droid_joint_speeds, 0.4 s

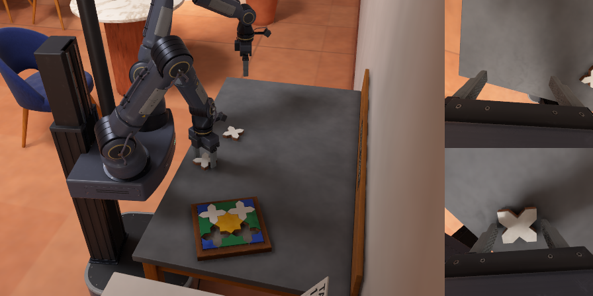R joints -26 42 10 125 -45 34 25, 306 -29 21, 0 0 -100, 77 -63 0, 76. L joints 2 18 -26 93 -12 61 -18, 424 418 163, 1 1 -100, 6 -100 -1, 110. Torso joints 483. Base. Camera 530 -1277 1044, -10 79 -61, 99 10 -3

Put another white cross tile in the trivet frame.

[-0.01, 0.02, -0.01, 0.00, -0.01, -0.01, 0.01, 0.60, 0.00, 0.00, 0.00, 0.00, 0.00, 0.00, 0.00, 0.01, 0.000, 0.000, 0.000, 0.000]
